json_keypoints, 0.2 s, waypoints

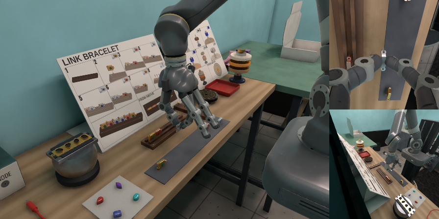R 443 58 77, -11 0 -99, -99 -5 11, 3, tips 0 -15 175, 30 104 173, 0 11 178, -30 104 172. Camera 79 600 473, 54 -69 -48, -79 -61 0
{"arm": {"points": [455.8, 57.5, 196.0, 454.0, 58.3, 75.5, 431.4, 57.2, 77.9], "thumb": [0.0, -15.1, 175.4], "index": [30.3, 103.7, 173.0], "middle": [0.0, 11.0, 178.0], "ring": [-30.3, 104.0, 172.2]}}

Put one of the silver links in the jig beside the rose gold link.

{"arm": {"points": [495.5, 53.9, 194.9, 492.9, 54.1, 74.5, 473.0, 53.8, 76.6], "thumb": [0.0, -6.9, 172.4], "index": [30.3, 108.1, 169.6], "middle": [0.0, -2.0, 172.0], "ring": [-30.3, 99.8, 174.1]}}
